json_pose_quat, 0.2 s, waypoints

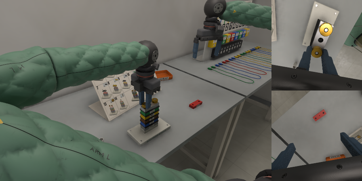R 684 -51 282, 0 0 -100, 0 100 0, 110. L 529 309 164, 0 -1 -100, -88 -48 0, 24. Camera -14 489 561, 83 -22 -51, -26 -96 -2
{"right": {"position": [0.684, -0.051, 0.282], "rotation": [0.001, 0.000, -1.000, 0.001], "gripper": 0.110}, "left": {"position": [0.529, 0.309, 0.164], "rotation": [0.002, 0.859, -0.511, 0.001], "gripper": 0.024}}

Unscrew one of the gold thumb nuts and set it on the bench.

{"right": {"position": [0.683, -0.051, 0.282]}, "left": {"rotation": [0.002, 0.858, -0.514, 0.001], "gripper": 0.034}}
